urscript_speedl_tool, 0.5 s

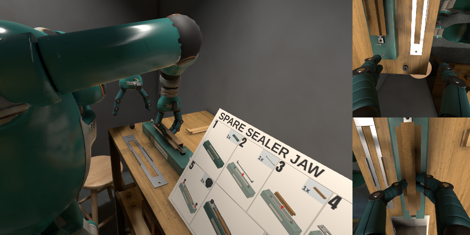R -11 399 730, 0 100 0, 87 0 48, 13, tips 0 -15 145, 12 14 145, -12 14 145. L -163 351 820, 0 100 0, -87 0 -48, 124, tips 0 71 147, 12 -70 147, -12 -70 148. Base. Camera 486, 2 42 91, 100 -5 0

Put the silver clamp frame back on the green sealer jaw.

speedl(in_tool([0.001, 0.002, 0.011, 0.00, 0.00, -0.02]), a=5) # right
rq_move(255) # right
set_thumb([0.000, 0.000, 0.000]) # right
set_index([0.000, 0.000, 0.000]) # right
set_middle([0.000, 0.000, 0.000]) # right
speedl(in_tool([0.000, 0.000, 0.000, 0.00, 0.00, 0.00]), a=5) # left
rq_move(37) # left
set_thumb([0.000, -0.024, -0.001]) # left
set_index([0.000, 0.022, 0.000]) # left
set_middle([0.000, 0.025, 0.000]) # left
set_base([0.000, 0.000, 0.000])
